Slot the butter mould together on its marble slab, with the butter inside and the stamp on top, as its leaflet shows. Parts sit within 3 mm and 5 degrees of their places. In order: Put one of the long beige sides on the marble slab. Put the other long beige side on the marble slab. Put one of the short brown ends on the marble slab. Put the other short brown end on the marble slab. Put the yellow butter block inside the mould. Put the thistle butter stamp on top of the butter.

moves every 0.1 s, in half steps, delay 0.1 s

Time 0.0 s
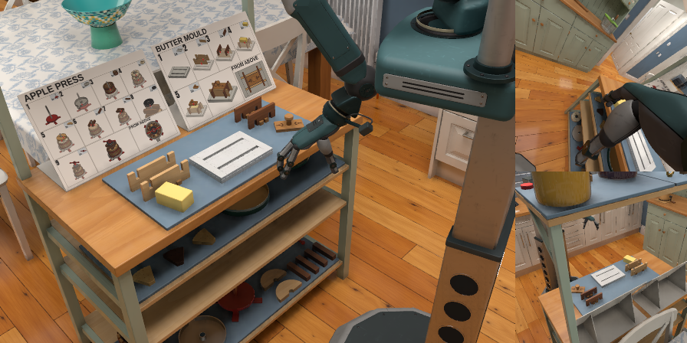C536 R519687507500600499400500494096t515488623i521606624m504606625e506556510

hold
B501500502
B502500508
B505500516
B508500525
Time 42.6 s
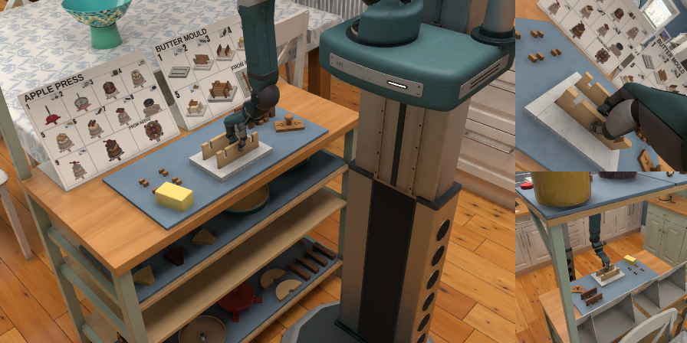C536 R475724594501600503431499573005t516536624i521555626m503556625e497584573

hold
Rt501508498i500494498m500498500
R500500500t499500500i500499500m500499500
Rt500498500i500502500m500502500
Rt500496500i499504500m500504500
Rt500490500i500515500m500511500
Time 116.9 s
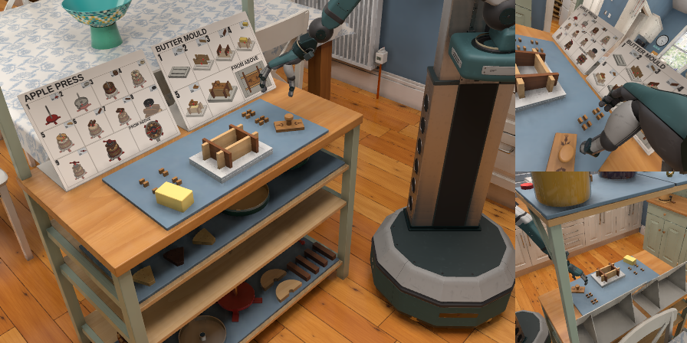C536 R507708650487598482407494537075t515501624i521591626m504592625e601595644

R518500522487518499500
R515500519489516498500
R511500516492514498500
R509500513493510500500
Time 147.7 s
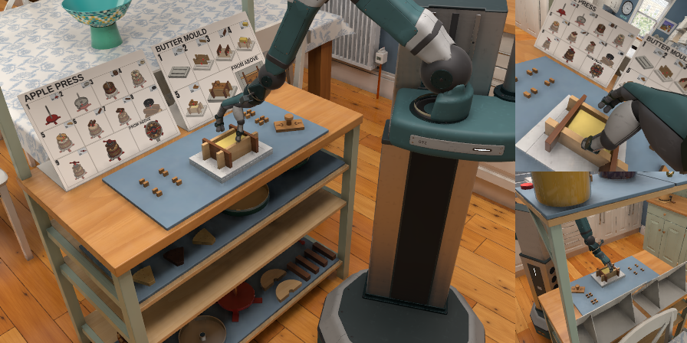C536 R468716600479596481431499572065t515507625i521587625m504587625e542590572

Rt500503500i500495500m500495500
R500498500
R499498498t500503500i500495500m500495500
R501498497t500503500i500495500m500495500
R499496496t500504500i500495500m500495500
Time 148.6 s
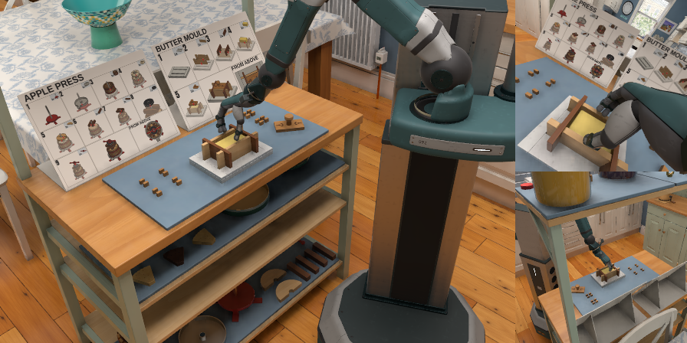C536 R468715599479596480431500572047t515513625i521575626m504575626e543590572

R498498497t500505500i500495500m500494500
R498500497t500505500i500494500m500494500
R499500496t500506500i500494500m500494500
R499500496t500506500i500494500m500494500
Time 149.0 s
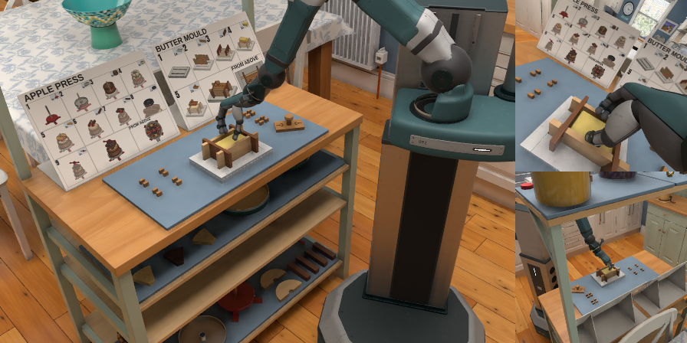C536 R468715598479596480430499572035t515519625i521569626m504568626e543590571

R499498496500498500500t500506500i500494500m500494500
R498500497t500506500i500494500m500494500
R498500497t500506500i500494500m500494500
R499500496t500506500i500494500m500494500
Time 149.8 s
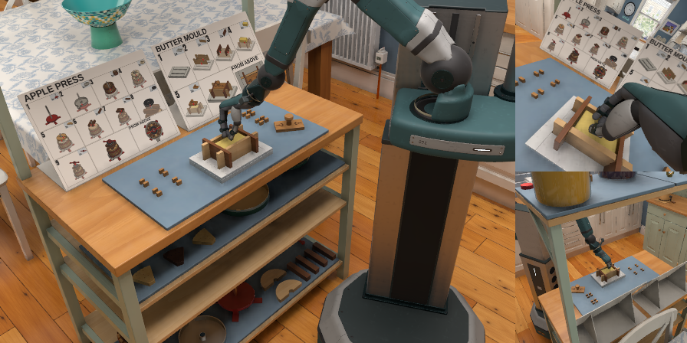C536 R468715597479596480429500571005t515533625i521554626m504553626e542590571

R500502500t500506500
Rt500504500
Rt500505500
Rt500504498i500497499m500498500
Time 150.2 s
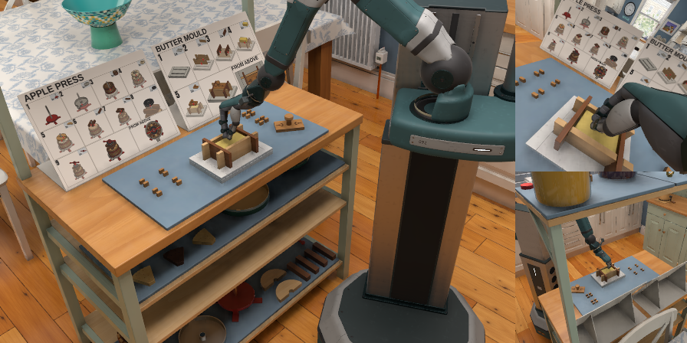C536 R468715597479596480429500571000t515539625i521551625m504551625e542590571

Rt501508497i500494498m500497499
Rt500504499i500496499m500499500
R499500498t500503499
hold
R500504500
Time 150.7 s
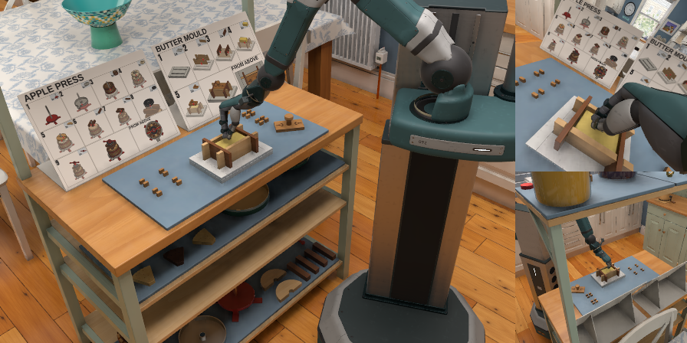C536 R467715597479596480429500571000t515541624i522551626m504549625e542590571

R500508500
R500510500
R502510499
R502510499
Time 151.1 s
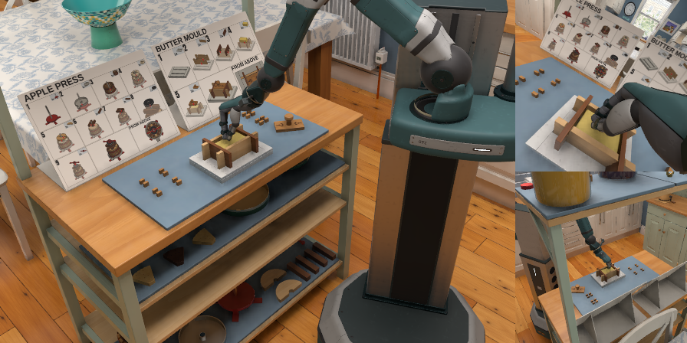C536 R467716596479596480429500571000t515541624i522550626m504549625e541591571

R502510499
R500508500
R500508500
R500508500
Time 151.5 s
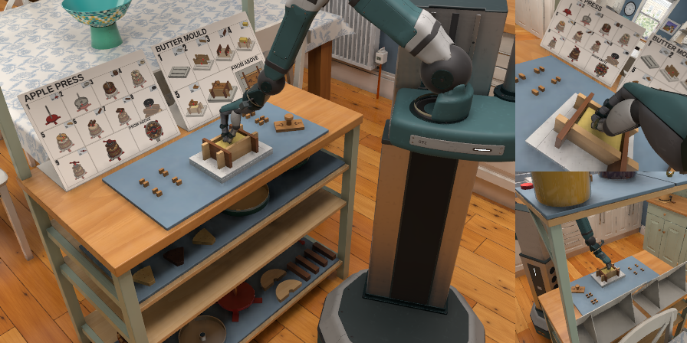C536 R468718596479596480429500571000t515540624i522550626m504549625e540592571

R502510499
R502512499
hold
hold
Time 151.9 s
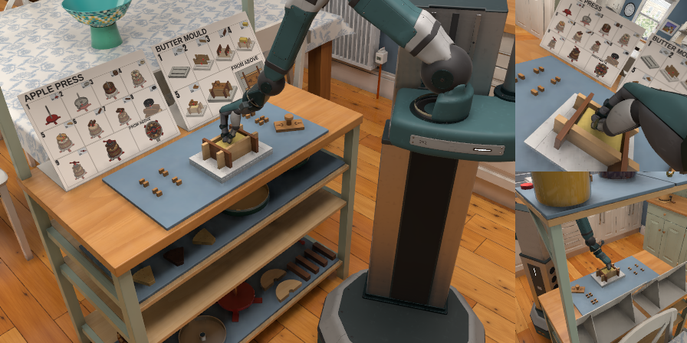C536 R467719597479596480429499571000t515540624i521550626m504547623e540593572

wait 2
R502510496
R501510497
hold
R499510496499498498500
R497510495
hold
R497508495500500500500t501506498i499496498
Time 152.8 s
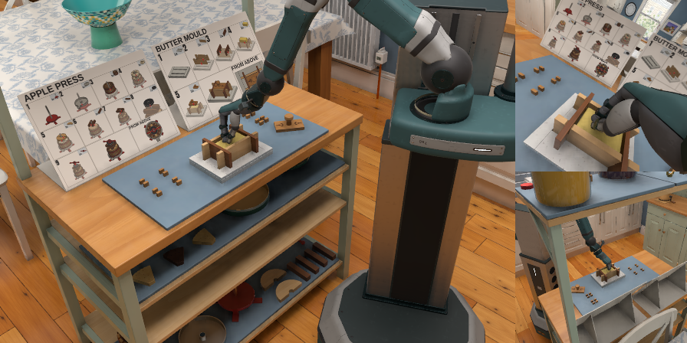C536 R467719597480596480429499570000t515540624i521550626m504546623e540593572

Rt501511496i499493497m500501501
Rt501512496i499492497m500500501
Rt501512496
hold
hold
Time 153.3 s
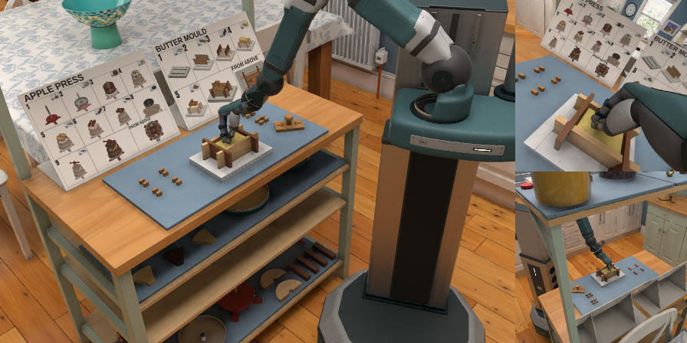C536 R467719597480596480429499570000t515541624i521550625m504546622e540593572

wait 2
R498508497
hold
R497506495
R495506496
hold
R496506498500500500500
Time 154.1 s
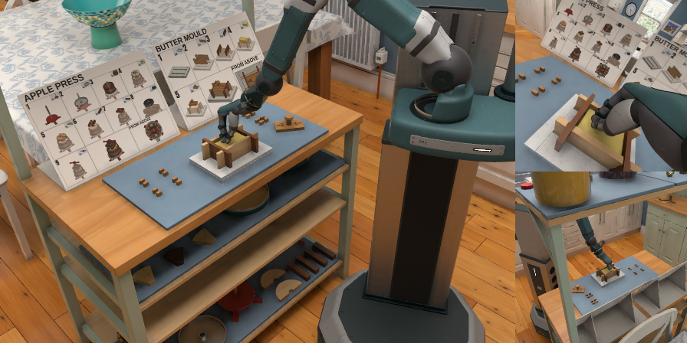C536 R466719596480596480429499570000t515541624i521550625m504545622e539593572

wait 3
R498508497
R498510497
R498512497
R497514495
R495514496
R494514495
R494514495500498500500
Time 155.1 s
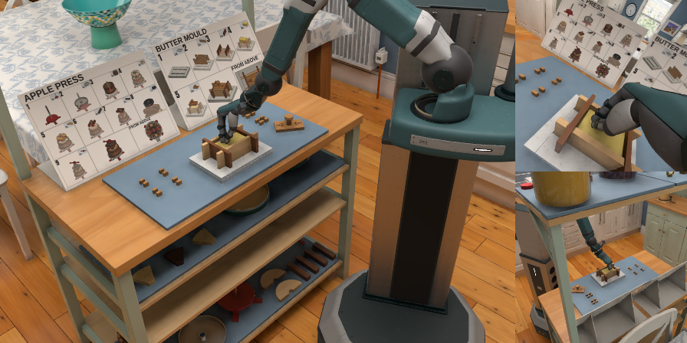C536 R466719596479596480429499570000t515541624i521550625m504545622e539594572

R494512495
R494512495
hold
R497512495
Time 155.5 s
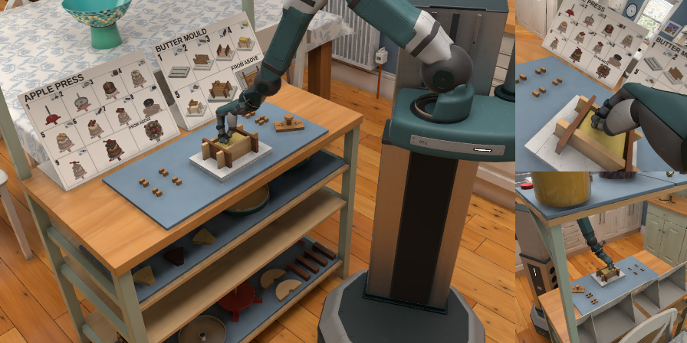C536 R465719596480596480428499570000t515541624i521550625m504545622e539594571

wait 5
R497512495
hold
R497514495
hold
R497514495
hold
R495514496
hold
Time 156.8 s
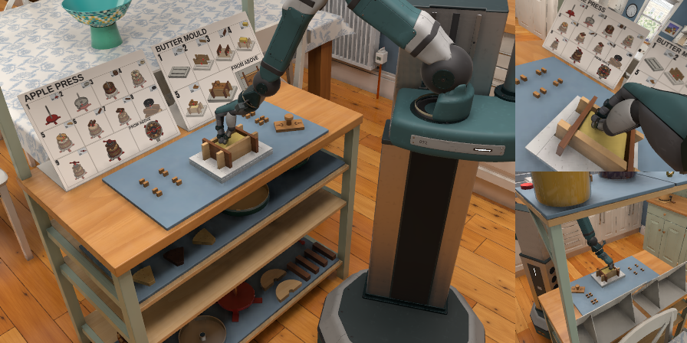C536 R464719596480596480428499569000t515542624i521550625m504545622e539594571

R497514495
R497514495
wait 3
R498514497
hold
R497514495
hold
R495514496
hold
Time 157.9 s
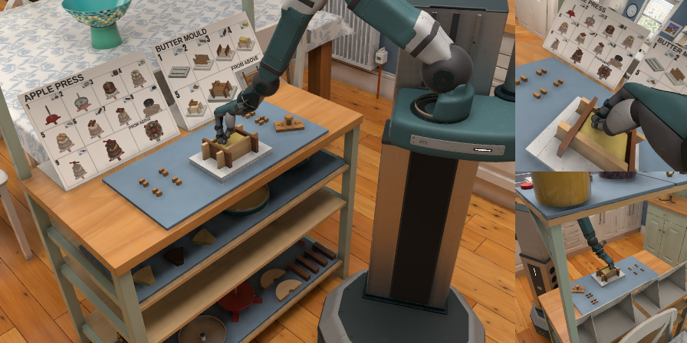C536 R463719596480596480428499569000t515542624i521550625m504545622e538594571

hold
R495514496
hold
hold
R496514498
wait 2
R498510497t501508497i499496498m500505502
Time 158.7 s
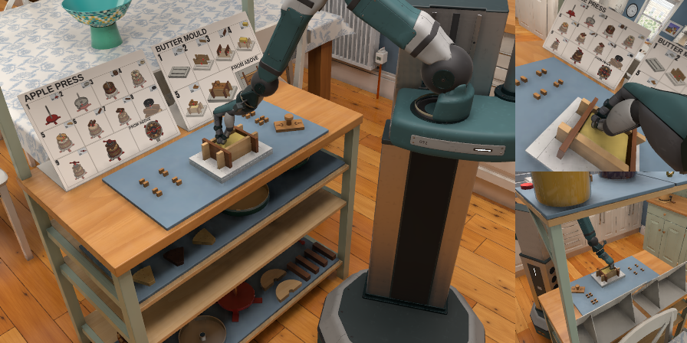C536 R463719596480596480428499569000t515542624i521550625m504545622e538595571

R499508498t501494500i500509501m500511502
R499504498t500478501i500521501m499530504
R500498500t500473501i501527500m500533504
R503492501t499474500i500521499m500529503
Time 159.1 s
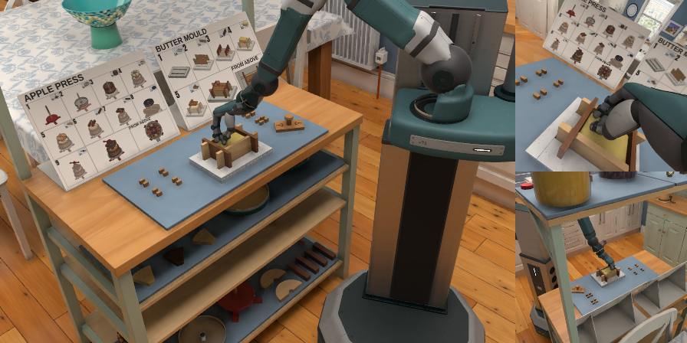C536 R463719596480596480428499569016t515530625i521564626m504559623e538594571

R501484502t500487499m500524501
R506476501501498497500t500490500i499508500m500520501
R514460503503496498500t499490500m500519501
R531464506508492494500t500499500i500501500m500502501
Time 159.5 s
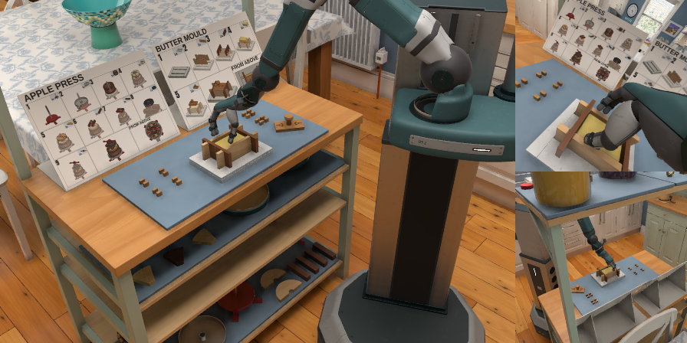C536 R464714596481596480428500569055t515513624i521580625m504586625e541591570

R545478508511488492500t500502500i500499500m500493501
R551488511512486489500m500491500
R553494510514484488500m500494500
R553496510514484488500t500501500
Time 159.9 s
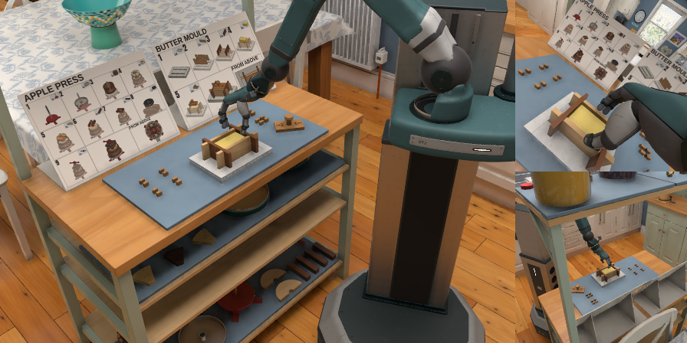C536 R474710598488598487422498562052t515513624i521580625m505581625e547585570

R553498510514484488500
R552498508512484489500
R548500506512486489500
R538502505509488492500
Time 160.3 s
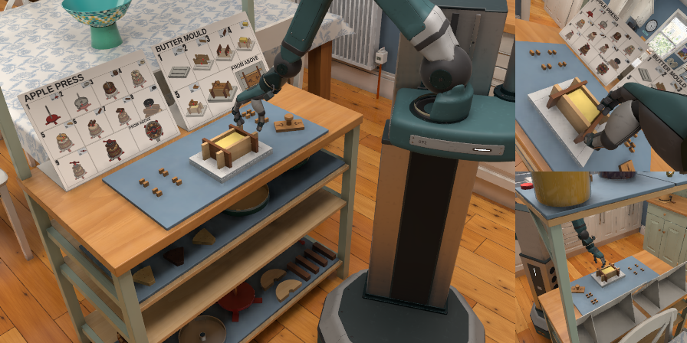C536 R485709600496600496415499553050t515514624i521579625m505579625e551581570

R523500506505492494500
R512500504
hold
hold
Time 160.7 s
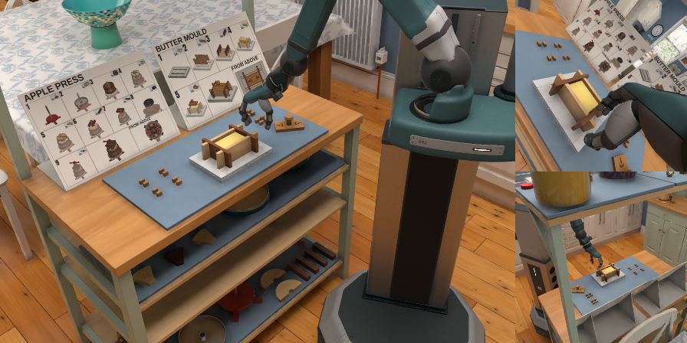C536 R490710601500600500413500549050t515514624i521579625m505579625e554579570

hold
B500500496
B500500484
B500500467
R499500503500500500500 B500500451
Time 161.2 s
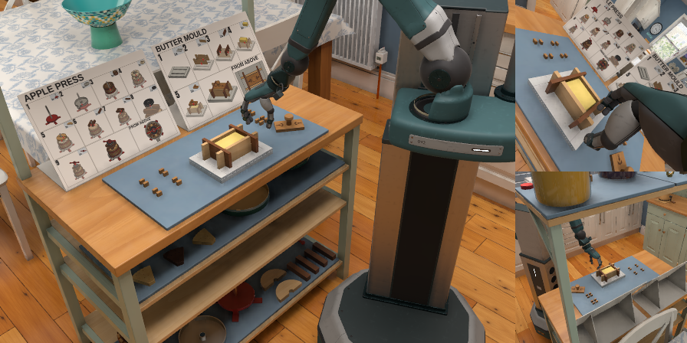C536 R491710604500600500414500551050t515514624i521579625m505579625e554579571

B500500440
R501500502 B500500432
B500500430
B500500433
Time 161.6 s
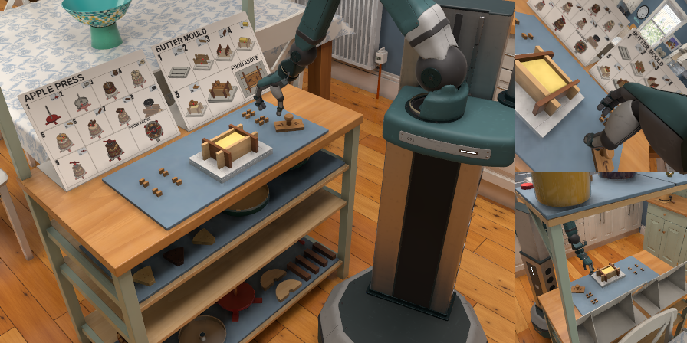C536 R502710625500600500425501566050t515514624i521579625m505579625e557579580

B500500441
B500500452
B500500468
R499500498 B500500486
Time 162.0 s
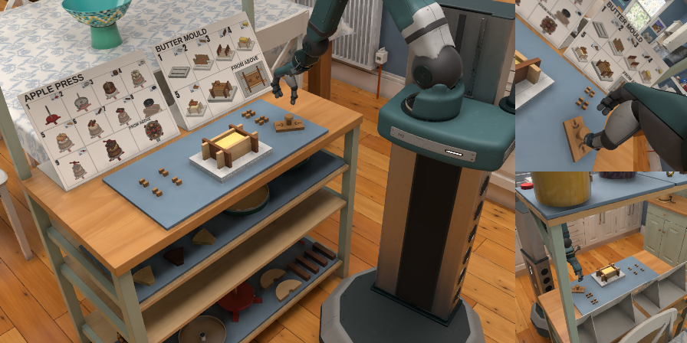C536 R514710640500600499436500577050t515514624i521579625m505579625e561579588

hold
hold
R500500500
hold
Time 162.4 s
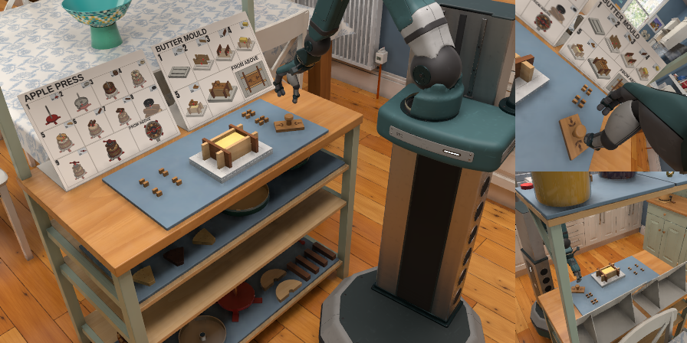C536 R514710641500600499437500578050t515514624i521579625m505579625e562579589

hold
hold
R500504500
R501508502
R501516502
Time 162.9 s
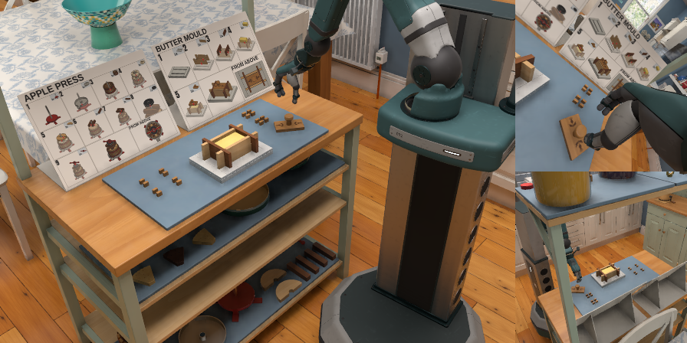C536 R514710641500600499437500578050t515514624i521579625m505579625e562580589

R501522502
R503530501
R503534501
R503536501
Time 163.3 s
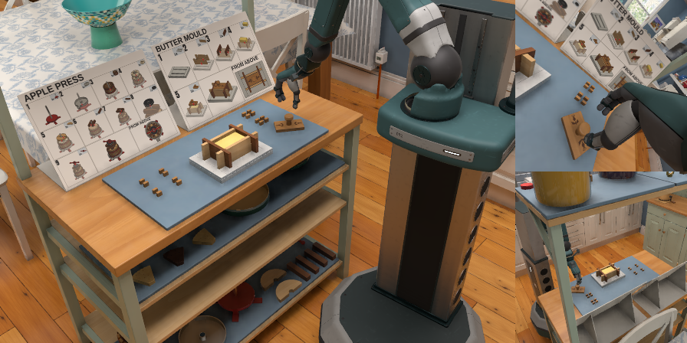C536 R515715642500600499437501578050t515514624i521579625m505579625e560583592

R502538499
R502540499501500502500
R500538500
R498532501
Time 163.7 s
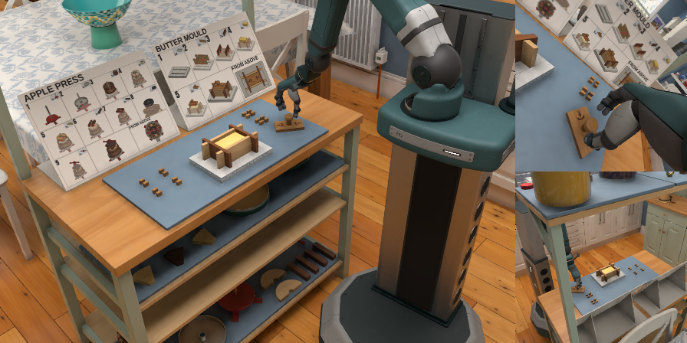C536 R515724642500600500437500578050t515514624i521579625m505579625e556588596

R498526501
R498518501
R500510500
R500504500
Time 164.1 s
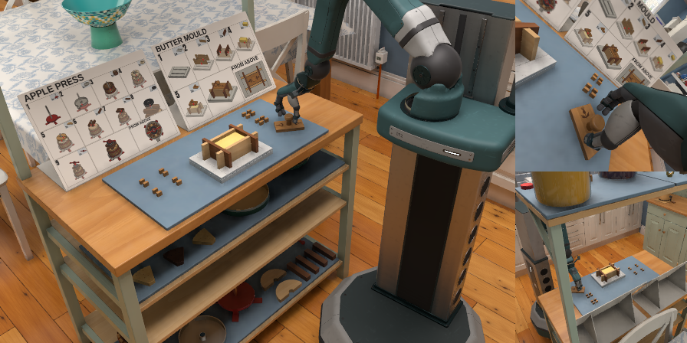C536 R515728642500600500437500578050t515514624i521579625m505579625e554593599

hold
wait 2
Rt500504500i500495500m500495500
hold
Rt500504500i500495500m500495500
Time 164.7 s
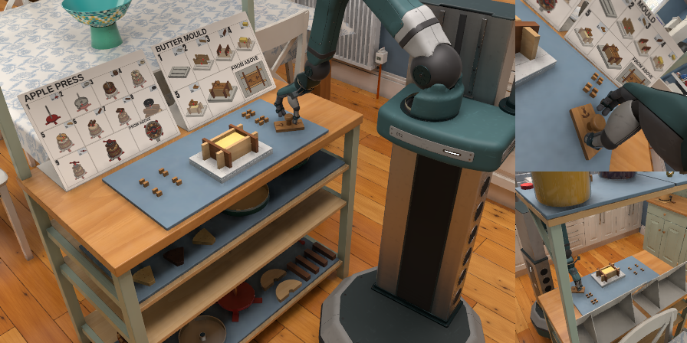C536 R515729642500600500437500578046t515516624i521577625m505577625e554593599

Rt500504500i500495500m500495500
Ri500495500m500495500
Rt500504500i500495500m500495500
Rt500504500i500495500m499495500
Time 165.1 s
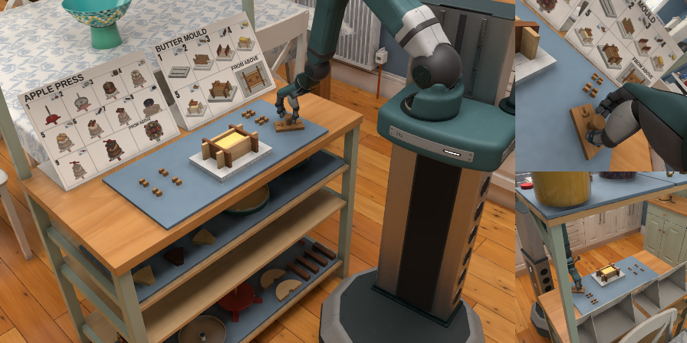C536 R515729642500600500437500578035t515520624i521570625m505570625e554593599

Rt500504500i500495500m499495500
Rt500504500i500495500m500495500
Rt500504500i500495500m500495500
Rt500499500i500499500m500495500
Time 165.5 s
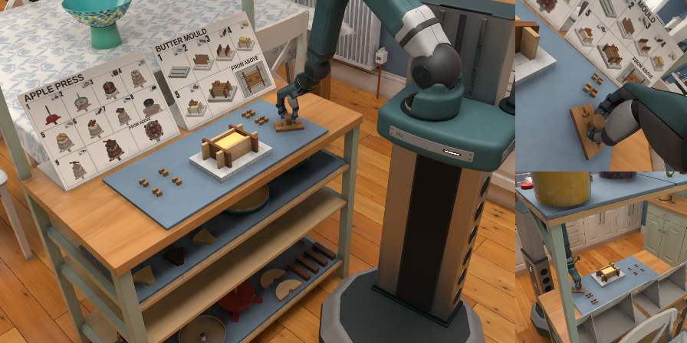C536 R515729642500600500437500578026t516524624i521565626m504564625e554593599

Rt500503499i500498499m500499499
Rt500509498i500495498m500499498
Rt501513497i500493498m500498498
hold
Rt500507499i500495499
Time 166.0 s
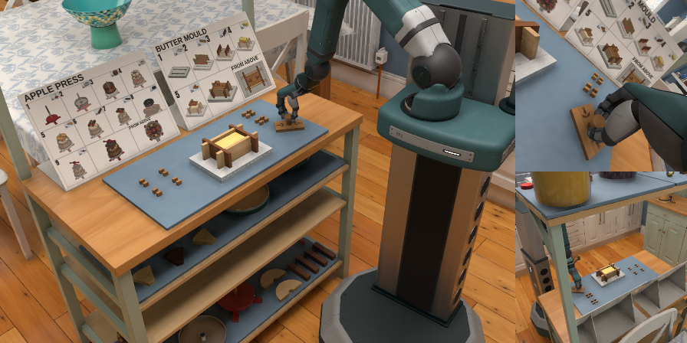C536 R515729642500600500437500578023t516525624i521563625m504564625e554593599

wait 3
R500498500
R500496500
R500492500
R501488502
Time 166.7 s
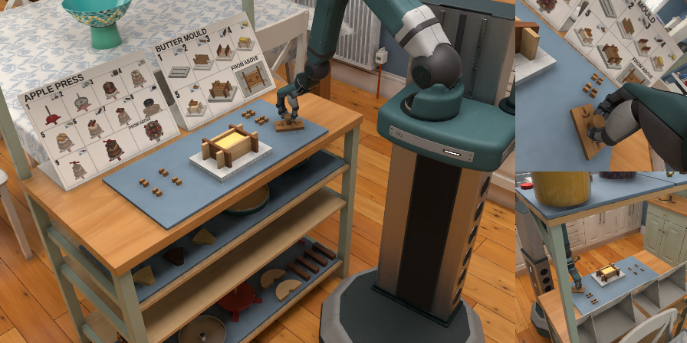C536 R515728642500600500437500578023t515525624i521563625m504564625e554593599

R501486502
R500484500
R500482500
R500482500
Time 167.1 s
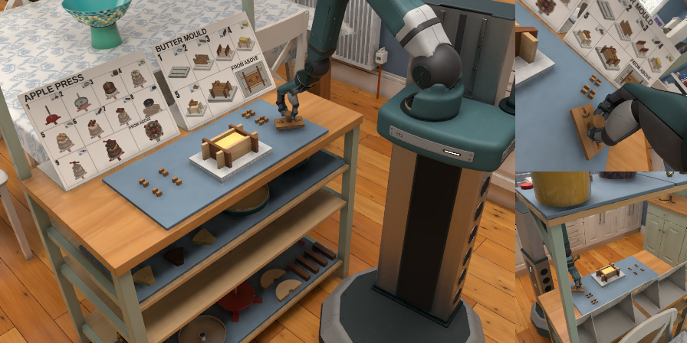C536 R515726642500600500437500578023t515525624i521563625m504564625e555591598

R500486500
R500490500
hold
hold
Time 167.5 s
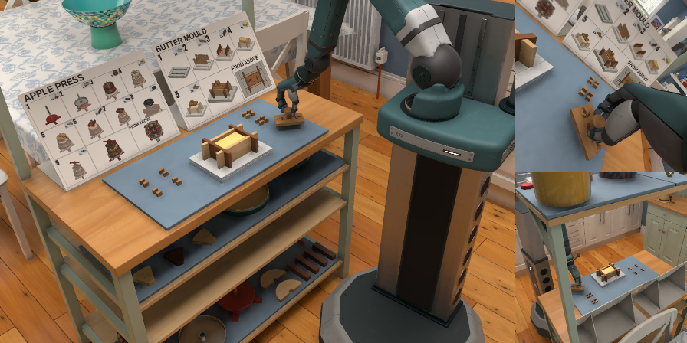C536 R515723642500600500437500578023t515525624i521563625m504564625e556588596

R500498500
hold
B499500500
B491500502
B476500505
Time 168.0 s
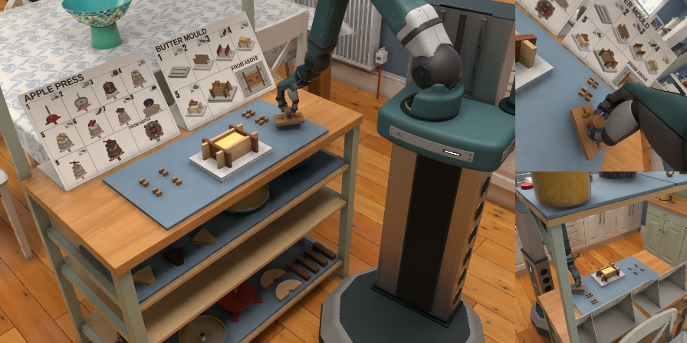C536 R515722642500600500437500578023t515525624i521563625m504564625e556588596

Rt501508499m501498500 B460500508
R505500504 B450500511
B448499512
B454499511
